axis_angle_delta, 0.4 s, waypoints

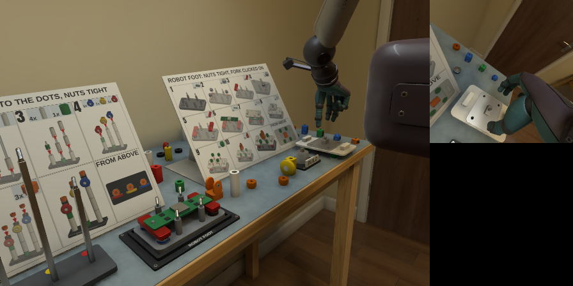R 460 -414 103, 5 -2 -100, 4 -100 2, 63, tips 15 5 125, 24 82 125, 6 83 125, -10 40 66, -22 39 60. Base. Camera 52 398 329, 71 -63 -31, -68 -73 -6

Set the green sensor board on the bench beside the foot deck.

position: -2.1 5.1 11.7; rotation: -0.01 0.05 1.00 13.7; gripper: 4.3; thumb: 0.0 1.7 0.0; index: -0.1 -1.1 0.0; middle: 0.0 -1.1 -0.1; ring: 0.0 0.0 -0.2; little: 0.1 0.0 -0.2
base: 0.0 0.0 0.0
